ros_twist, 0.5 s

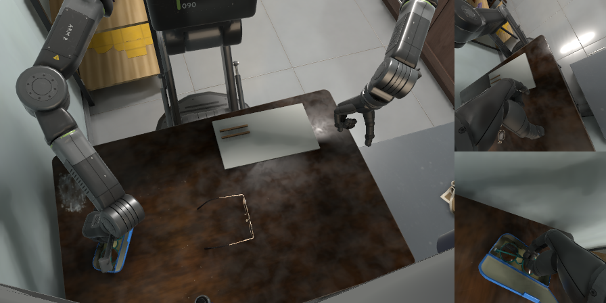R 538 -353 39, 2 12 -99, -37 -92 -12, 0, tips 15 41 124, 23 52 125, 7 54 126, -10 40 60, -21 40 54. L 432 327 151, 51 0 -86, 80 37 47, 54, tips 15 0 124, 15 -94 125, 6 -44 74, -10 -40 66, -21 -39 60. Base. Camera 833 -117 1019, -43 11 -89, 22 98 1

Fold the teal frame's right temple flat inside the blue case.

right_twist: {linear: {x: 0.000, y: -0.001, z: -0.004}, angular: {x: 0.00, y: 0.00, z: 0.00}}
right_gripper: {position: 0.000}
right_thumb: {thumb_x: 0.000, thumb_y: 0.000, thumb_z: 0.000}
right_index: {index_x: 0.000, index_y: 0.000, index_z: 0.000}
right_middle: {middle_x: 0.000, middle_y: 0.000, middle_z: 0.000}
right_ring: {ring_x: 0.000, ring_y: 0.002, ring_z: -0.006}
right_little: {little_x: -0.001, little_y: 0.004, little_z: -0.006}
left_twist: {linear: {x: 0.000, y: 0.000, z: 0.000}, angular: {x: 0.00, y: 0.00, z: 0.00}}
left_gripper: {position: 0.054}
left_thumb: {thumb_x: 0.000, thumb_y: 0.000, thumb_z: 0.000}
left_index: {index_x: 0.000, index_y: 0.000, index_z: 0.000}
left_middle: {middle_x: 0.000, middle_y: 0.000, middle_z: 0.000}
left_ring: {ring_x: 0.000, ring_y: 0.000, ring_z: 0.000}
left_little: {little_x: 0.000, little_y: 0.000, little_z: 0.000}
cmd_vel: {linear: {x: 0.000, y: 0.000}, angular: {z: 0.000}}
